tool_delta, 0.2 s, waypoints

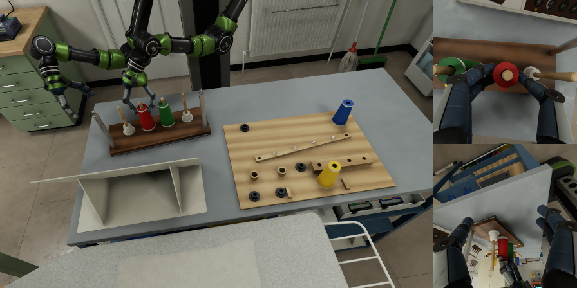R -569 718 757, 41 91 -6, 12 0 99, 110, tips 0 -65 146, 12 62 147, -12 63 147. L -306 694 698, 11 88 -47, -97 0 -22, 34, tips 0 28 145, 12 -23 146, -12 -23 146. Base. Camera 813, -3 80 60, 100 4 0

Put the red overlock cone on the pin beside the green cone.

R500500500500500500501t500500500i500500500m500500500 L499500501500500500504t500502500i500497500m500497500 B500500500
